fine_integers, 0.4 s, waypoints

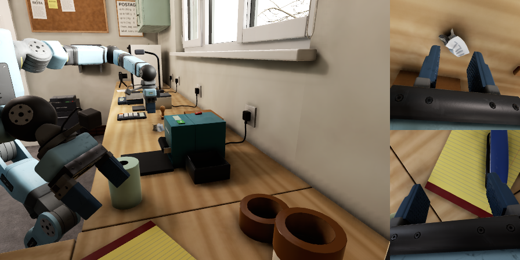R 856 -73 928, 67 21 -72, 30 -96 0, 85. L 434 567 895, 0 0 -100, -72 70 0, 42. Camera 1165 -309 1153, -46 83 -31, 88 48 -1
85632,-7328,92753,-27807,-4216,-11269,8455,43431,56732,89455,-12202,28907,-47,4181

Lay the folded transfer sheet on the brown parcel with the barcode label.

85610,-7318,92709,-27805,-4218,-11269,8455,44838,56054,87249,-19014,24960,-21,4181
